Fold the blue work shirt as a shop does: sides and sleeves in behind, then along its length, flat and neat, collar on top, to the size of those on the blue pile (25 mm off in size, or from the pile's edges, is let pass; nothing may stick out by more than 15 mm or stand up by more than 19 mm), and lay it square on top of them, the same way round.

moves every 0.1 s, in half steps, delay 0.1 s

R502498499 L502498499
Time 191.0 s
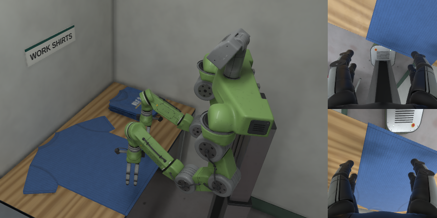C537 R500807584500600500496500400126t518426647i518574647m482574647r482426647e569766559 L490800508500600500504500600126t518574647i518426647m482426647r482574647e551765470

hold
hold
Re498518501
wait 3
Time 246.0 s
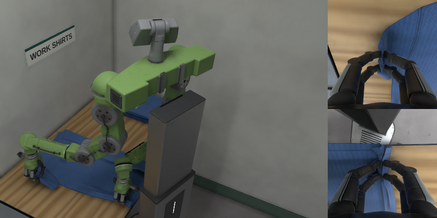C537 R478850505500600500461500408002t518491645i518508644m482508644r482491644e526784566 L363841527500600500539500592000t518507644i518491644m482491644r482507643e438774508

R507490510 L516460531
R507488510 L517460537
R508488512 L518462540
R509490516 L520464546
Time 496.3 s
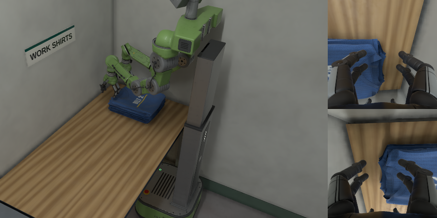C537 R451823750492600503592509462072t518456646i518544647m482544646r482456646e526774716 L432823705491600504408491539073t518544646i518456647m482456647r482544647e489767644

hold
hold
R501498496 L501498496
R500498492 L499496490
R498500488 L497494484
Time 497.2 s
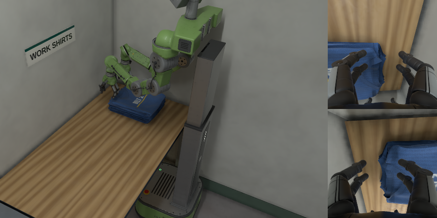C537 R450823747492600504592508461072t518456646i518544647m482544646r482456646e525774715 L431822700492600504408491539073t518544646i518456647m482456647r482544647e489768641

R489502472 L498492467
R488502468499500498500 L498492465501500502500
R488502466 L499492463
R487504462 L502490464
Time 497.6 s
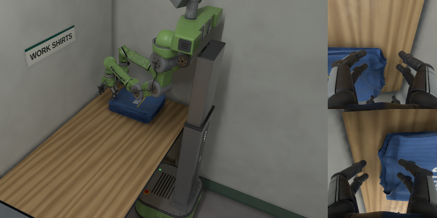C537 R447824740493600503592507461072t518456646i518544647m482544646r482456646e523774713 L430820693491599504408490539073t518544646i518456647m482456647r482544647e491769636

R486504460 L504490463501500502500
R483506459 L506490463
R483510457 L509492462501500504500
R487514462 L512492463
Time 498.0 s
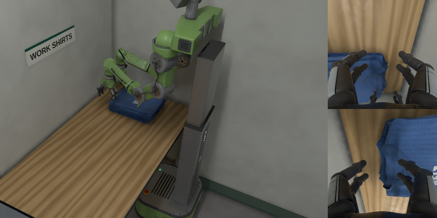C537 R443825732494600503592507461072t518456646i518544647m482544646r482456646e521774711 L431818685489599505409488539073t518544646i518456647m482456647r482544647e495771631

R488514468 L512492465499500504500
R494518479 L515492466
R499522490 L517494468501500502500
R501524496 L518494470501500502500
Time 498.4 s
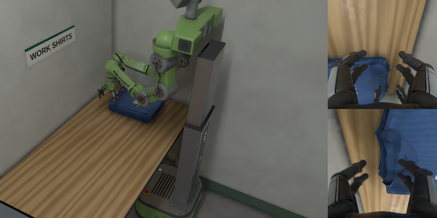C537 R441830726494600504592507461072t518456646i518544647m482544646r482456646e520774709 L433816677487599506409485539073t518544646i518456647m482456647r482544647e501773625

R501526498 L517494474501500502500
R502522499 L516496478501500502500
R502518499 L515498481
R502514501 L512496484501500502500
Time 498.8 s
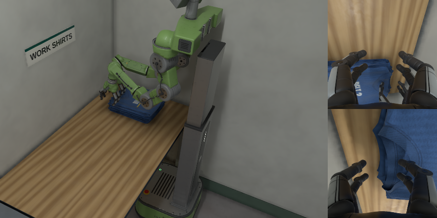C537 R441835725494600503592507461072t518456646i518544647m482544646r482456646e521775709 L436815672485599507409483539073t518544646i518456647m482456647r482544647e505774621

R502508499 L509498489
R502504499 L507498494
L503498497
hold
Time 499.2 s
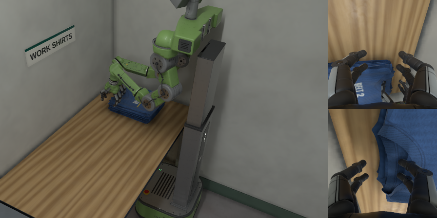C537 R441837726493600503592507461073t518456646i518544647m482544646r482456646e521775709 L438815670484599507409483539073t518544646i518456647m482456647r482544647e507774620

hold
Ri500500499
R500502500
R498502501
Rm500500501
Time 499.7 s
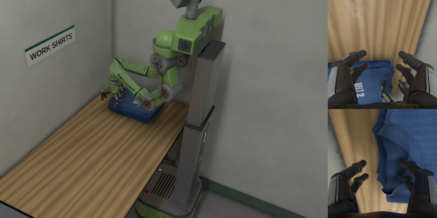C537 R440837726494600503592507461073t518456646i518545646m482545646r482456646e520775709 L438815670484599507409483539073t518544646i518456647m482456647r482544647e507774620

R496500501
R494500502i500499501
R494500502
R495502504m500497500
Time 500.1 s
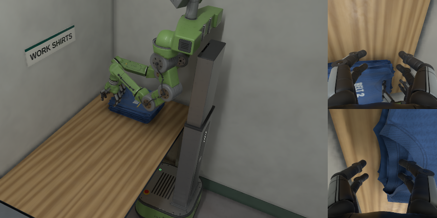C537 R439837726494600503592507461074t518456646i518545646m482547647r482456646e519775710 L438815670484599507409483539073t518544646i518456647m482456647r482544647e507774620

R495502504m500496500
R493500504i500497500m500495500
R493500504m500494500
R492502502m500494500
